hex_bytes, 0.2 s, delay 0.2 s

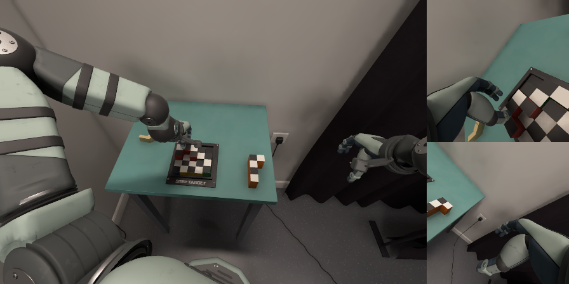R 318 394 237, -3 100 0, 19 0 98, 67, tips 13 -1 105, 20 76 105, 5 80 105, -9 33 56. L -95 530 404, 1 100 -1, -14 -1 -99, 31, tips 10 -19 105, 18 -63 105, 3 -62 105, -8 -34 56. Base. Head 24 53. Camera 1463, 0 80 61, 100 0 0

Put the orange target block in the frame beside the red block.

9498D18AA8348644E370F7FF80E7FF8007E38008008008008008008006C87576E98117F79949C6800800800800800800800800800800800800800800800800800
